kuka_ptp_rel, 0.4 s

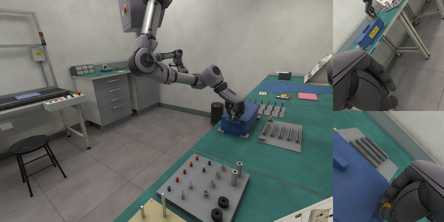R joints -32 18 106 -22 -57 72, 277 -437 105, 0 -3 -100, 63 -77 3, 4, tips 15 35 124, 21 53 125, 5 55 125, -12 43 55, -28 40 51. L joints 8 26 86 68 -96 -95, 408 324 133, 5 -9 -99, 10 99 -9, 8, tips 15 -35 124, 21 -58 125, 5 -58 125, -11 -40 66, -27 -38 59. Torso joints 645. Base. Camera -273 -985 427, 34 87 -36, 92 -39 -6

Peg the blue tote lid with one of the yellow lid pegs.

R: PTP_REL {A1 -0.11, A2 -0.07, A3 0.23, A4 -0.04, A5 -0.12, A6 -0.05}
R: GRIP(4.7)
R: SET_thumb({thumb_x -2.6, thumb_y -22.0, thumb_z 7.8})
R: SET_index({index_x 1.0, index_y 11.4, index_z 4.4})
R: SET_middle({middle_x 0.0, middle_y 11.4, middle_z 5.3})
L: GRIP(8.0)
